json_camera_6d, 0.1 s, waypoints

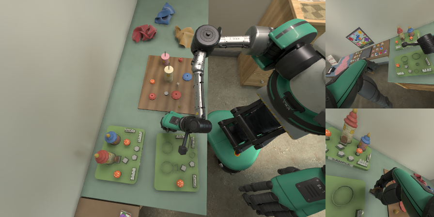R 26 94 709, -4 34 94, -89 -45 13, 1, tips 15 37 124, 24 53 125, 7 54 125, -10 42 56, -22 41 51. L 262 190 384, 4 39 92, 92 -38 12, 96, tips 15 12 123, 21 -106 124, 4 -106 125, -13 -107 122, -28 -104 102. Base. Camera 797, -3 -38 -92
{"right": {"position": [0.026, 0.094, 0.709], "rotation": [-0.463, 0.827, -0.319, -0.885, -0.447, 0.126], "gripper": 0.001, "thumb": [0.015, 0.037, 0.124], "index": [0.024, 0.053, 0.125], "middle": [0.007, 0.054, 0.125], "ring": [-0.010, 0.042, 0.056], "little": [-0.022, 0.041, 0.051]}, "left": {"position": [0.262, 0.190, 0.384], "rotation": [-0.394, -0.842, 0.367, 0.918, -0.377, 0.122], "gripper": 0.096, "thumb": [0.015, 0.012, 0.123], "index": [0.021, -0.106, 0.124], "middle": [0.004, -0.106, 0.125], "ring": [-0.013, -0.107, 0.122], "little": [-0.028, -0.104, 0.102]}, "base": [0.000, 0.000, 0.000]}

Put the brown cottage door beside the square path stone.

{"right": {"position": [0.041, 0.176, 0.684], "rotation": [-0.285, 0.888, -0.361, -0.957, -0.283, 0.061], "gripper": 0.000, "thumb": [0.017, 0.050, 0.119], "index": [0.023, 0.047, 0.123], "middle": [0.006, 0.048, 0.122], "ring": [-0.010, 0.043, 0.056], "little": [-0.021, 0.041, 0.052]}, "left": {"position": [0.261, 0.190, 0.384], "rotation": [-0.395, -0.843, 0.366, 0.918, -0.377, 0.123], "gripper": 0.096, "thumb": [0.015, 0.012, 0.123], "index": [0.021, -0.106, 0.124], "middle": [0.004, -0.106, 0.125], "ring": [-0.013, -0.107, 0.122], "little": [-0.028, -0.104, 0.102]}, "base": [0.000, 0.000, 0.000]}
